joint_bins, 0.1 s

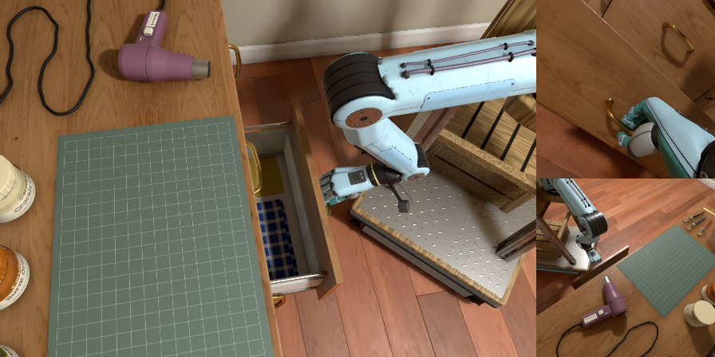R joints 47 91 -1 129 -2 -99 -1, 519 -336 427, 24 -25 -94, 66 -66 35, 5, tips 16 41 122, 21 62 126, 4 60 125, -13 65 122, -28 66 110. Torso joints 482. Camera 973 -278 1425, -37 -21 -90, -57 82 5

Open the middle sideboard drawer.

128 130 128 131 128 124 128 32 128 126 128 128 130 128 128 129 128 128 127 129 128 128 128 128
